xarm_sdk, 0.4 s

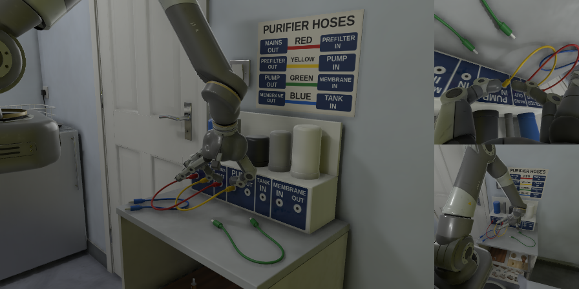R 577 -29 102, 28 33 -90, -60 79 10, 18, tips 0 -21 158, 30 124 157, 0 19 160, -30 124 158. Camera 40 -728 394, 57 79 -21, 81 -59 0
arm.set_servo_cartesian([576.7, -28.9, 101.8, 173.5, 24.6, -145.4])
arm.set_gripper_position(98)
arm.move_thumb(0.0, -21.5, 157.6)
arm.move_index(30.3, 124.4, 157.1)
arm.move_middle(0.0, 19.3, 159.9)
arm.move_ring(-30.3, 124.1, 157.6)

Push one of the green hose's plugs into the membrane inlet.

arm.set_servo_cartesian([594.5, -122.1, 73.8, 174.0, 25.0, -122.1])
arm.set_gripper_position(101)
arm.move_thumb(0.0, -21.6, 158.2)
arm.move_index(30.3, 124.8, 156.7)
arm.move_middle(0.0, 18.9, 160.1)
arm.move_ring(-30.3, 125.1, 157.0)
